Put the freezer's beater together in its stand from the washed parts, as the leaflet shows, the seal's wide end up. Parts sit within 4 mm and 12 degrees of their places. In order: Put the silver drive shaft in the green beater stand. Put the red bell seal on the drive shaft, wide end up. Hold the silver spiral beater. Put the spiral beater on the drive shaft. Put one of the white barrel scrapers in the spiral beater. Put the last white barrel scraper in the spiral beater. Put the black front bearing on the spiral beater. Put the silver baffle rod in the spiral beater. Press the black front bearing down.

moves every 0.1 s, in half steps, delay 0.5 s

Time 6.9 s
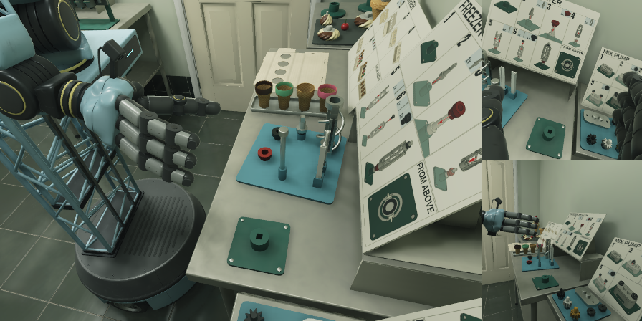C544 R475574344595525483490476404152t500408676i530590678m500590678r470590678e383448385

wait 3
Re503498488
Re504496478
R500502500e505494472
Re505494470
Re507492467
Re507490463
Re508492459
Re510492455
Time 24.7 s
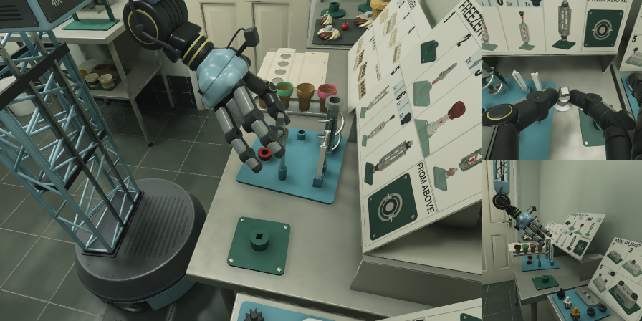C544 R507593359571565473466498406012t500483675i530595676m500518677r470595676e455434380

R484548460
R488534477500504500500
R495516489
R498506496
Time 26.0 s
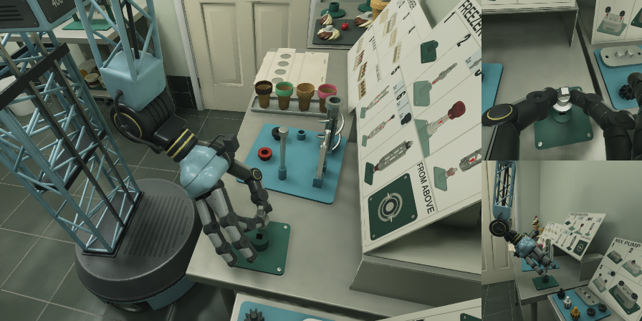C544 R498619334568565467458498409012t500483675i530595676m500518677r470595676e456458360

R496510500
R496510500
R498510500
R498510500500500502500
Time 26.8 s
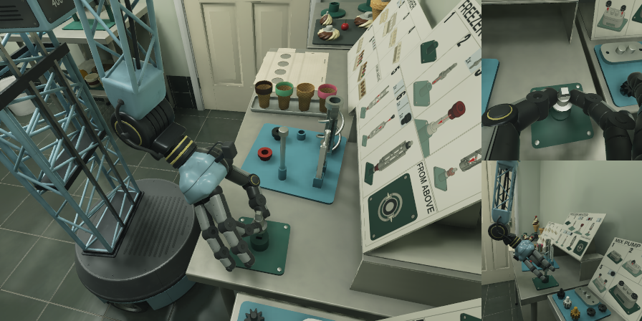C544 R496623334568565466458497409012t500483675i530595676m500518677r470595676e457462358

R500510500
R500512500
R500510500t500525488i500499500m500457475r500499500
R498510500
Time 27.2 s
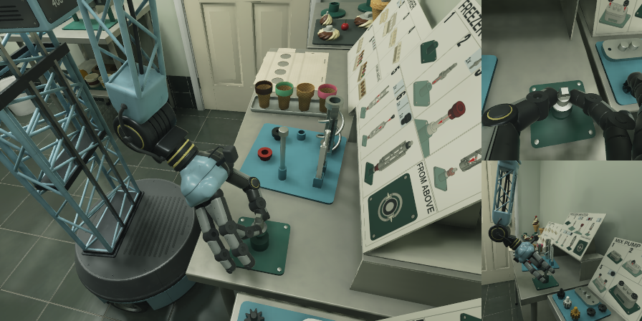C544 R496626334568565467458497409012t500483675i530595676m500518677r470595676e459465358

R498510500
R500510500
R500510500
R500510500
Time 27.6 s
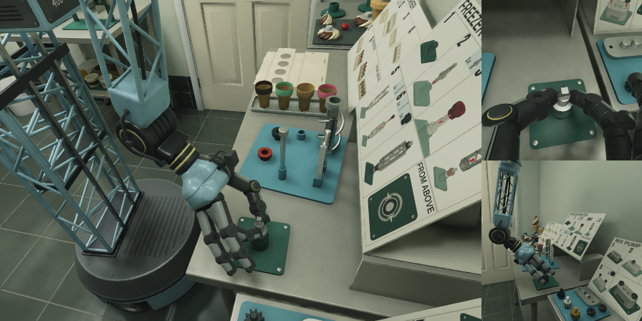C544 R496628334568565467458497409012t500483675i530595676m500518677r470595676e459467358

R500510500
hold
R500500500
hold
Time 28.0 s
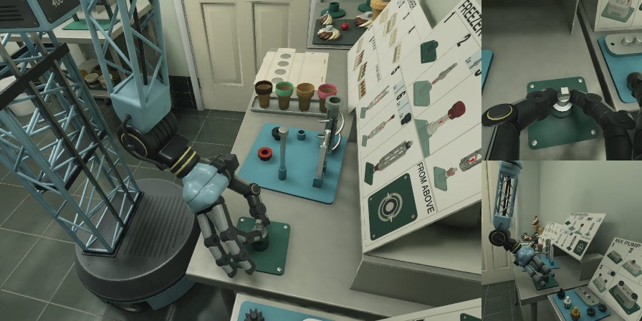C544 R496630334568565467458497409012t500483675i530594676m500518677r470594676e460469357

hold
hold
hold
hold
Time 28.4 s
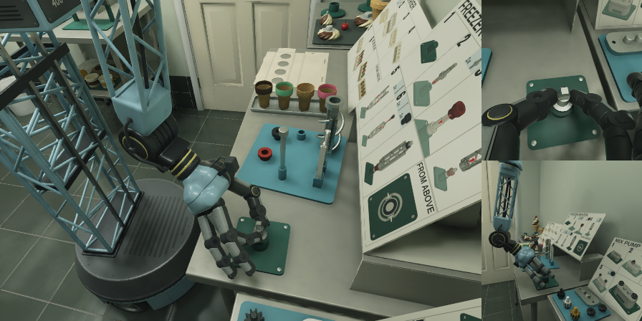C544 R496631334568565466458497409012t500483675i530594676m500518677r470594676e460471357

Rt500524489m500459477
Rt500512495m500479491
Rt500499500m500499500
Rm500501500
hold
Rt500500499
Rt500498500i500502499m500501500r500502499
Rt500493500i500506498m500504500r500506498
Rt500491501i500515492m500507500r500515492
Ri500517490m500505500r500517490
Ri500516490m500501500r500516490
Rt500499500i500513491r500513491
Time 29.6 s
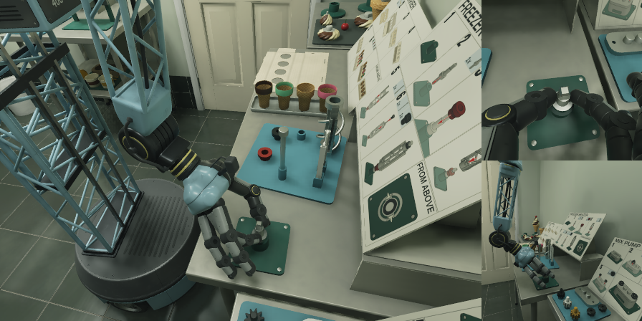C544 R496631334568565466458497409017t500481675i530595676m500521678r470595676e460471357

Ri500510492m500499500r500510492
Ri500508494r500508494
hold
Ri500503498r500503498
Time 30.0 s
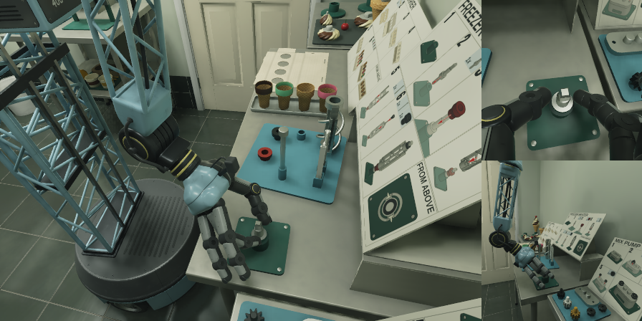C544 R496632334568565466458497409030t500473676i530610668m500526678r470610668e460471357

hold
R500496500
R500480502
R500458504
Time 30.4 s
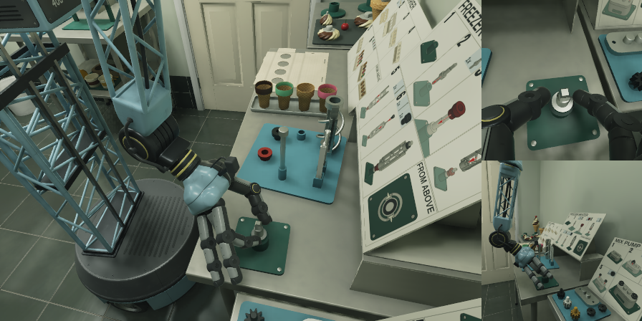C544 R496632334568565466458497409030t500473676i530624658m500525678r470624658e460471357

R499430508500502500500
R501408516500506500500t500497500m500503500
R505392533502510500500t500494500m500506500e486390561
R507388555502516502500t500491500m500509500e494384586
R509398577502524502500t500489500m500511500e506392607
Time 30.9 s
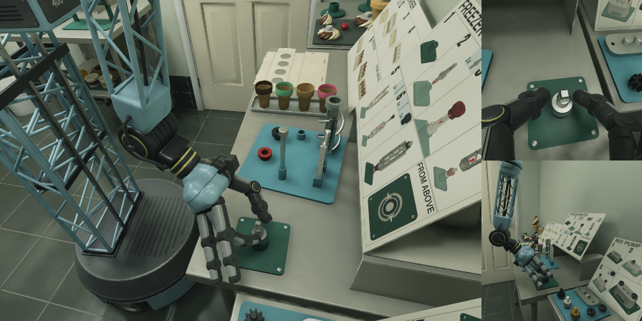C544 R496629334568565466458497409030t500473676i530625657m500525678r470625657e460469357

R509414595502530502500m500508500
R511440601502534502500
R513458604502536504500
R513476604502536504500
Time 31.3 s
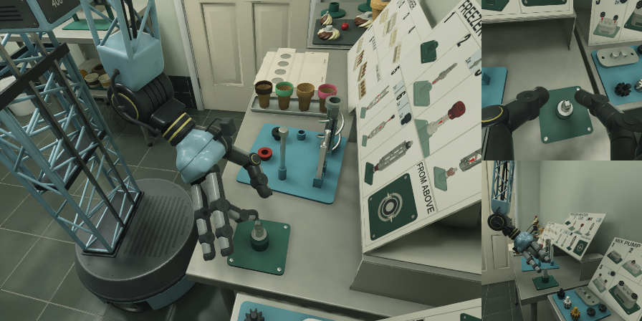C544 R497610338566566464454498411037t500469676i530625657m500529678r470625657e456452364

R512490606504536502500
R510506605504536502500
R512526608502538502500
R514548612502538502500
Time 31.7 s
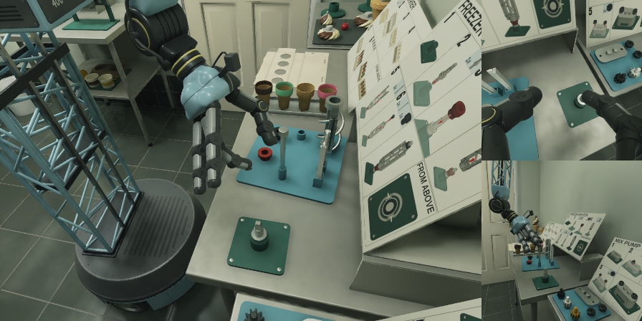C544 R498595356556567452436498423055t500460676i530625657m500538678r470625657e458433386

R515574604502534502500
R512594591504530502500
R507610573504526502500
R507612559502520502500
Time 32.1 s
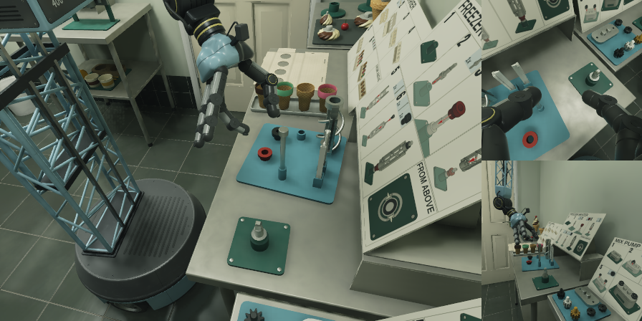C544 R500593377543569442419500441056t500460676i530625657m500539678r470625657e465429409

R506606545502514500500
R503592532502510500500
R500568518502506500500
R501544512500504500500
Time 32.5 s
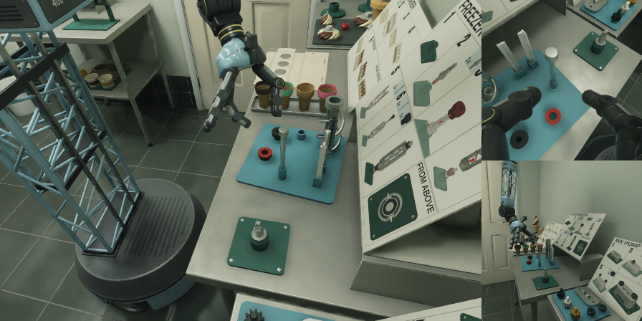C544 R502608397528571435408500461056t500460676i530625657m500539678r470625657e478442426

R501520506
hold
hold
hold
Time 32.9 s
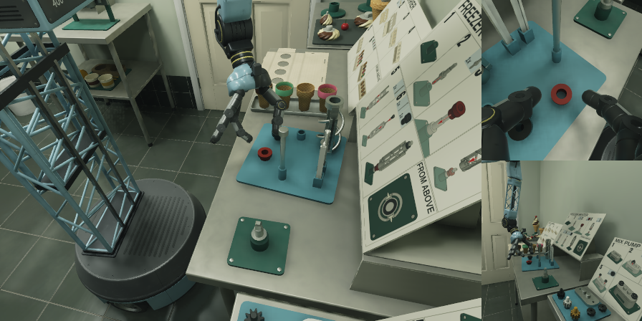C544 R503629405520572433404500470056t500460676i530625657m500539678r470625657e489463432

R500500500
R500502498
R501510492
R503518484
